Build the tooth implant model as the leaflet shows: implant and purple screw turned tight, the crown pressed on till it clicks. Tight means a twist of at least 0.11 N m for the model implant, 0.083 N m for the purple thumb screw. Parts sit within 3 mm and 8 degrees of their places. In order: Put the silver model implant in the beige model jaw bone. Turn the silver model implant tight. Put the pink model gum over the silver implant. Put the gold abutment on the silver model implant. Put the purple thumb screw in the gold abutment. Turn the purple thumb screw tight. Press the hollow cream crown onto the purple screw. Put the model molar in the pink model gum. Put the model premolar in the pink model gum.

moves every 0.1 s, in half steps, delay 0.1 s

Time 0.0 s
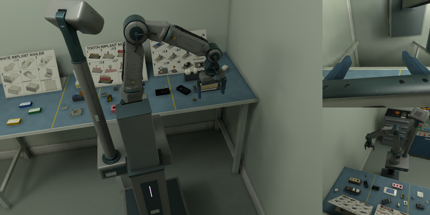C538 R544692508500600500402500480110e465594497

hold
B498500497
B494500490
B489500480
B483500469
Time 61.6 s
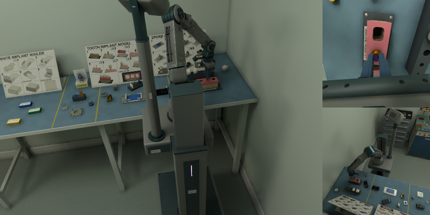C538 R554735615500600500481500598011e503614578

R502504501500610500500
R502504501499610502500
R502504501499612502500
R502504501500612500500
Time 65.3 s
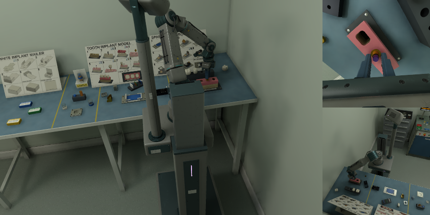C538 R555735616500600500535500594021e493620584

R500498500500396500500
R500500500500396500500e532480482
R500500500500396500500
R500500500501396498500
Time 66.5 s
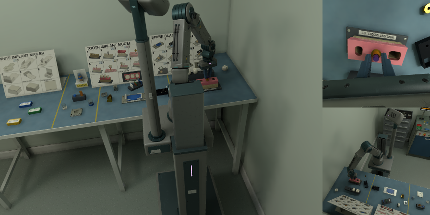C538 R554735615500600500410500457021e516609571

R500498500501396498500
R500498500501396498500
R500500500498396499500
R500500500498396499500
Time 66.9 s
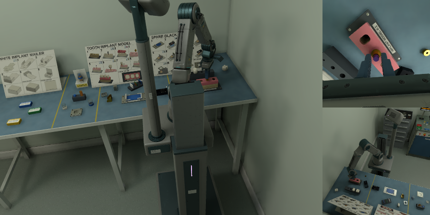C538 R554735615500600500467500406021e522608568

R500500500500396500500e523498487
R501500498500400500500
R500500500500432500500
R500500500500474500500
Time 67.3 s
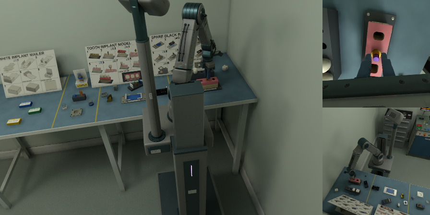C538 R554735615500600500540500408021e527608565

hold
R500500500500500500479
hold
R500500500
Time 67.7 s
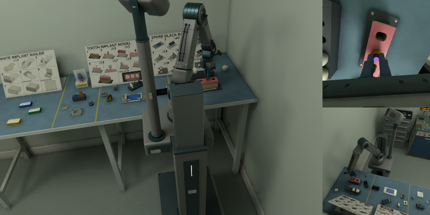C538 R554735616500600500545500411011e528608565

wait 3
R500500500500544500500
R500500500502588501500
R500500500502604501500
R500500500500604500500
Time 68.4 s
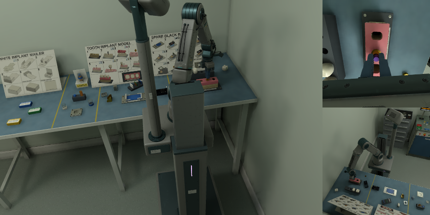C538 R554735616500600500514500401011e526608566

R500500500500604500500
R500500500500604500500e466504517
R500500500500604500500
R500500500500604500500
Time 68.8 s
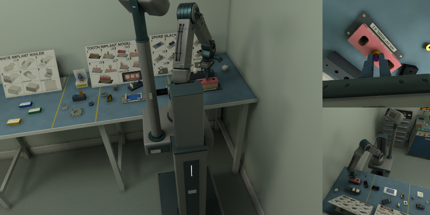C538 R554735616500600500440500420011e520608569

R500500500502604501500
R500500500502604501500
R500500500499604502500e467510520
R500500500499604502500
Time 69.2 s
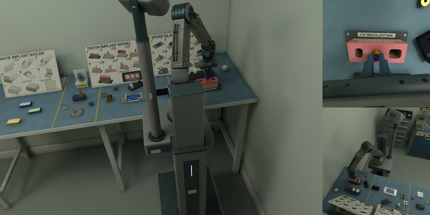C538 R554735615500600501401500487011e514609572

R500500500500602500500
R500500500500602500500
R500500500499604502500e463514522
R498500499500604500500
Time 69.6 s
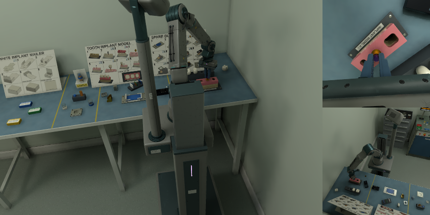C538 R554735615500600500421500561011e507612576

R498500499500604500500
R500500500499604502500
R500500500499604502500
R500500500500604500500e462526523
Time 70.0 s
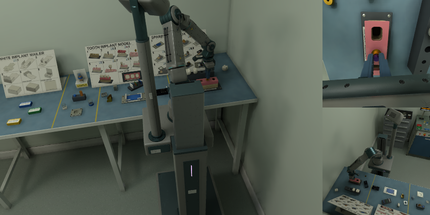C538 R555735615500600500488500599011e499616581

R500500500500604500500
R500500500500604500500
R500500500500604500500
R500500500499604502500e464534523
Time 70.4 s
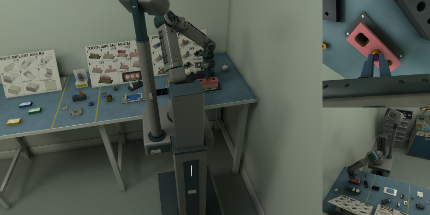C538 R555735615500600500562500578011e491621585

R500500500499604502500
R500500500500604500500
R500500500500604500500
R500500500499602502500e470538522
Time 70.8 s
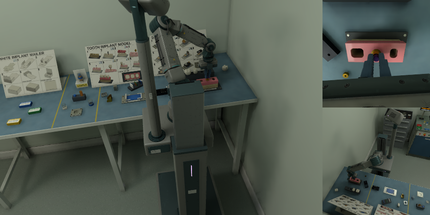C538 R555735615500600501599500511011e484628590

R500500500499602502500
R500500500497604500500
R500500500499604502500
R500500500499598502500e481536515
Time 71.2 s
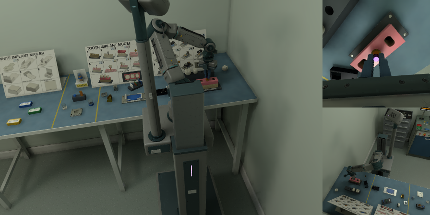C538 R555735615500600500578500438011e478636594

R500500500500560500500
R500500500500520500500
hold
R500500500500500500500
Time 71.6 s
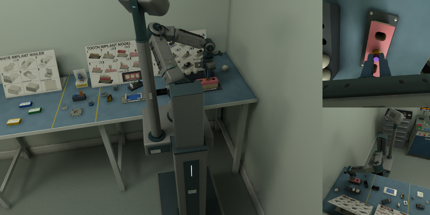C538 R555735615500600500542500409011e475641596

R500500500500500500514
R500500500500500500510
hold
hold
hold
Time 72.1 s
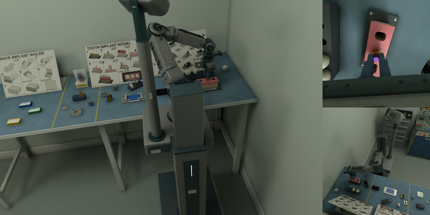C538 R555735615500600500541500409016e475641596

hold
R500500500500492500500
R500500500500454500500
R501500498500412500500
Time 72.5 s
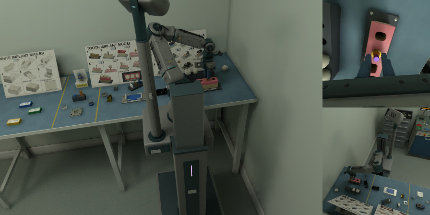C538 R555735615500600500544500410021e475641596

R501500498501394498500e521466486
R500500500501390498500
R499500502501390498500
R500498500500390500500
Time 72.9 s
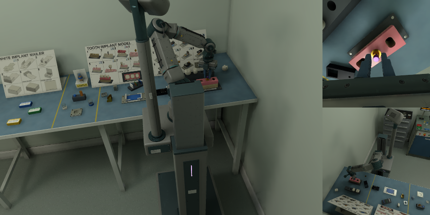C538 R555735615500600500593500463021e480634593

R501498498500390500500e528466481
R500500500501390498500
R497500500501390498500
R500500500500390500500
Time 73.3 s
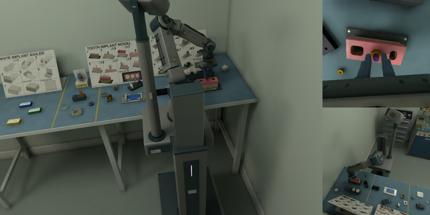C538 R555735615500600500590500544021e486626588

R500500500500390500500e536472480
R500498500500390500500
R498498499500390500500
R501500498501390498500
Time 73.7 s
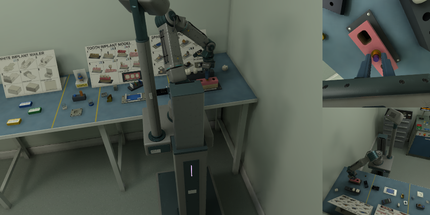C538 R554735615500600500528500596021e494619583

R501500498501390498500
R500498500500390500500e533482480
R500498500500390500500
R499500502500390500500
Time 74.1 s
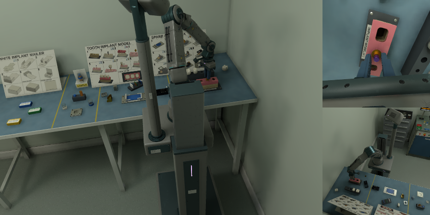C538 R554735615500600500447500585021e503614578

R500500500500390500500
R502500501500390500500
R500500500500390500500
R500500500501390498500
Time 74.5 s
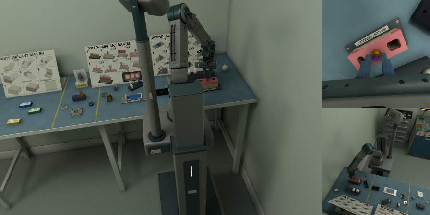C538 R554735616500600500402500518021e511611574

R500500500501390498500e525492484
R500500500500390500500
R500500500500390500500
R501498498500390500500
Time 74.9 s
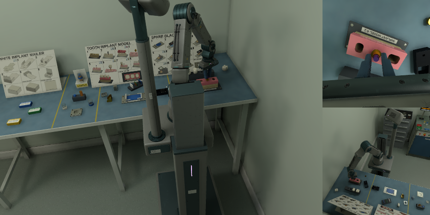C538 R554735616500600500421500439021e518609571

R501498498498390499500
R500500500501392498500
R500502500500392500500
R500500500500390500500
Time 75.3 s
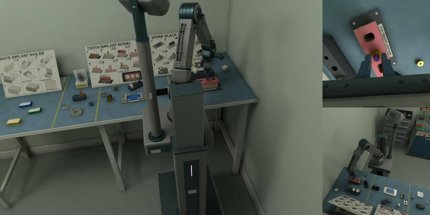C538 R554735616500600500492500400021e525608567

R499500502500390500500
R500500500500398500500
R501500498500436500500
R500500500500478500500
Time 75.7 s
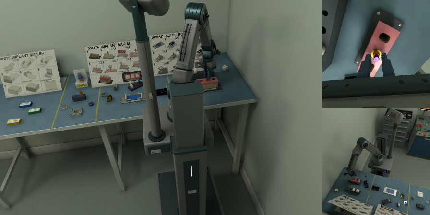C538 R554735616500600500567500426021e531608564

hold
R500500500500502500479
hold
R500500500500500500500
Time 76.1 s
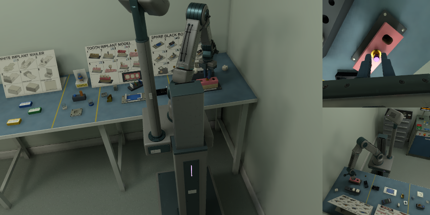C538 R554735616500600500574500433019e532608563

hold
hold
hold
R500500500500544500500
R500500500500588500500
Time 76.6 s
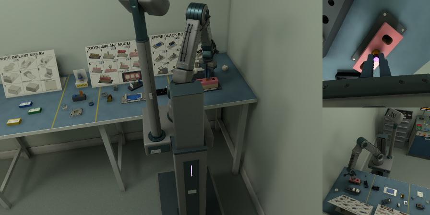C538 R554735616500600500571500430011e532608563

R500500500500604500500
R500500500500604500500
R500498500500604500500
R500498500500604500500e466500514
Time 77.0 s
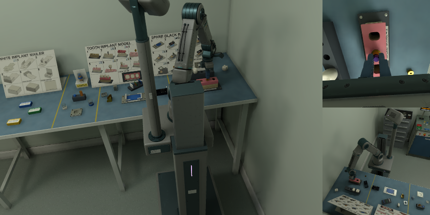C538 R554735616500600500501500400011e527608566

R500498500500604500500
R500498500500604500500
R500498500500602500500
R500498500500604500500
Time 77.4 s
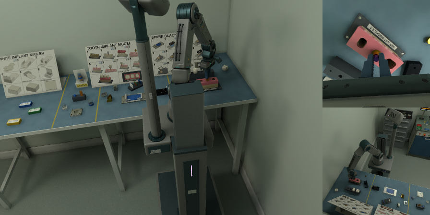C538 R554735615500600500430500429011e521608569

R500500500500604500500
R500500500500604500500e464506517
R500500500500604500500
R500500500500604500500
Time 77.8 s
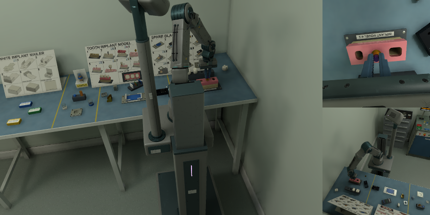C538 R554735615500600500400500500011e514610572

R500500500500604500500
R500500500500604500500
R500500500500602500500e464514520
R500500500500602500500
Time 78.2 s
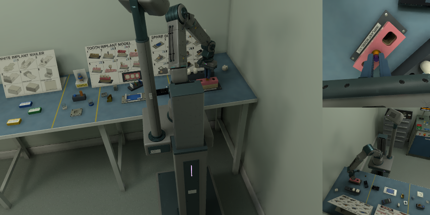C538 R554735615500600500429500571011e507612576

R500500500500604500500
R500500500500604500500
R500500500500604500500
R500500500500604500500e462526523
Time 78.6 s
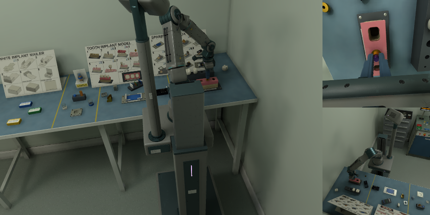C538 R554735615500600500500500600011e499616580

R500500500499604502500
R500500500499604502500
R500500500500604500500
R500500500500604500500e463532522
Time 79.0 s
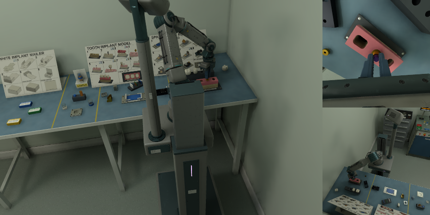C538 R555735615500600500571500570011e492621585

R500500500500604500500
R500500500499604502500
R501500498499604502500
R500500500499604502500e468538521
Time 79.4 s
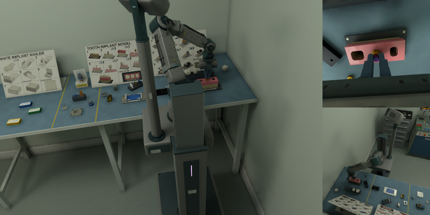C538 R555735615500600500600500499011e484628590

R500500500497604500500
R500500500497596500500
R500500500500560500500
R498500499500522500500
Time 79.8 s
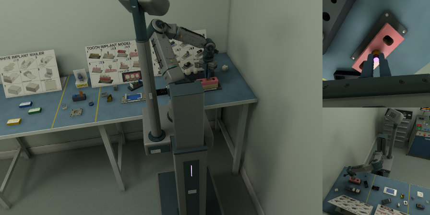C538 R555735615500600500574500433011e478636594

hold
hold
R498500499500524500500
R498500499500548500500
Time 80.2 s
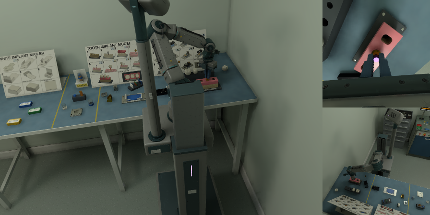C538 R555735615500600500570500428011e478637594

R500500500499546502500
R500500500500536503500e494516508
R500500500500526500500
R500500500500518500500
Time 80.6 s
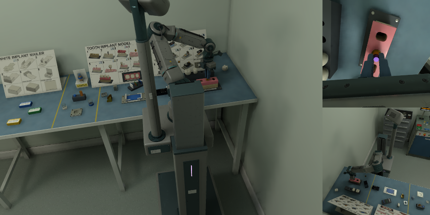C538 R555735615500600500544500410011e476640595

R500500500500510500500
hold
hold
R500500500500500500519
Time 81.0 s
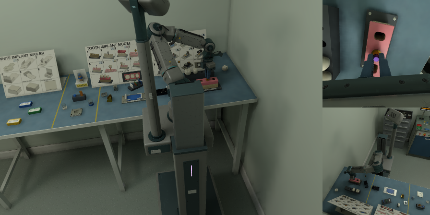C538 R555735615500600500539500408011e475641596

hold
hold
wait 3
R500496500
R500484500
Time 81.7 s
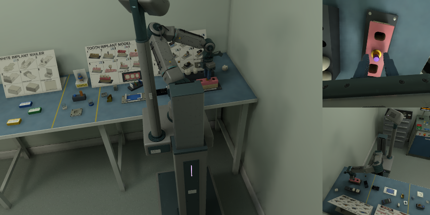C538 R555735615500600500539500408030e475641596

R503472502502498501528
R515464517502488501500
R529462538500472500500
R546470564498442499500
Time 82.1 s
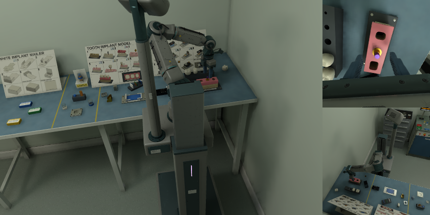C538 R556730617500600501542501409058e476638594

R560484582501414498500e570504524
R568494591501398498500e585512528
R570498593501394498500e590518527
R569498594501394498500e593524524
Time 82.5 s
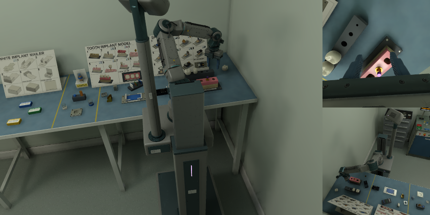C538 R568726633500600500585500448058e491639599

R569498594501394498500e597532522
R569502594503394500500e601542520
R567508593503394500500e606554517
R562526584501400498500e603568514
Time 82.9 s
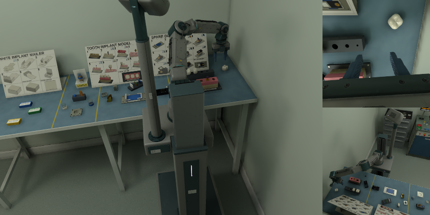C538 R583726654500600500597500525058e512646604

R551546571501414498500
R531564545500444500500
R512568517502472501500
R501552506
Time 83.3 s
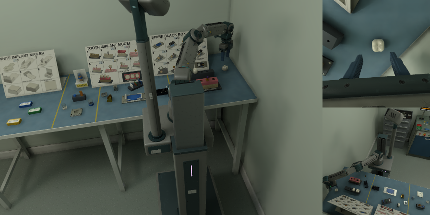C538 R593735668500600499565501576058e531661607

R499532502
R500516500
hold
hold
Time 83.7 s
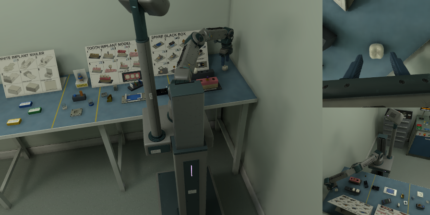C538 R594743669500600500561500579058e532665607

hold
R503504500500510500500
R504512498498518499500
R503526500498512499500
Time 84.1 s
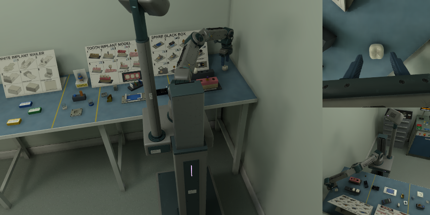C538 R594743669500600500564500577058e532665608

R502536501500504500500
R500536500
R500528500
R500522500
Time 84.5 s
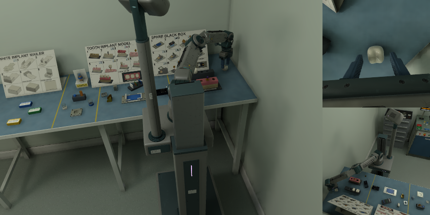C538 R594750669500600500568500573058e533669608

R500516500
R500510500
R500506500
hold
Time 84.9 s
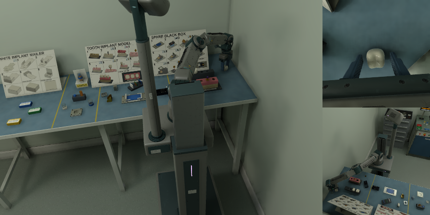C538 R594754669500600500568500573058e533671608

hold
R498500499500500500472
hold
hold
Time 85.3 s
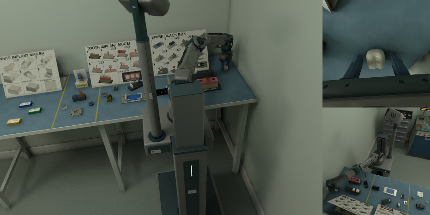C538 R594754669500600500568500573053e533671609

hold
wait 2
R500484500
R500464500
R498434499500496500500
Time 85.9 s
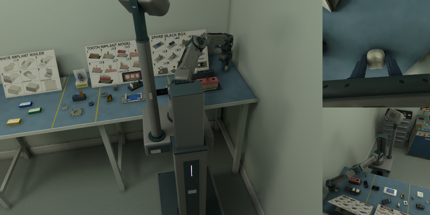C538 R594753669500600500568500573039e533671608

R495414494500484500500e482450491
R484400478500456500500e466428489
R471402459500426500500
R452428437500406500500
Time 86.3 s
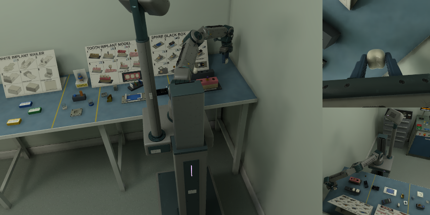C538 R593736667500600500555500583039e529659607

R439458419497396500500
R430482407497390500500
R428496403497390500500
R428502401498390499500
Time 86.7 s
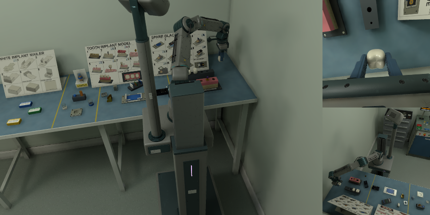C538 R581725651500600501483499598039e516635597

R427504402498390499500e471416427
R427504405497390500500e481424424
R430504407497390500500e493432421
R440508420500396500500e500446429
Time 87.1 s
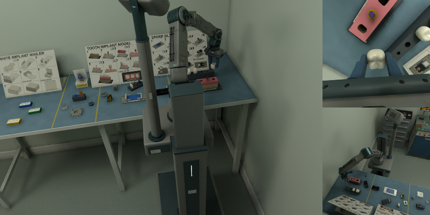C538 R565725630500600501416500554039e510616581

R454512436500410500500e505464445
R471518462497442500500e507482472
R488518483497472500500
R496512495500490500500
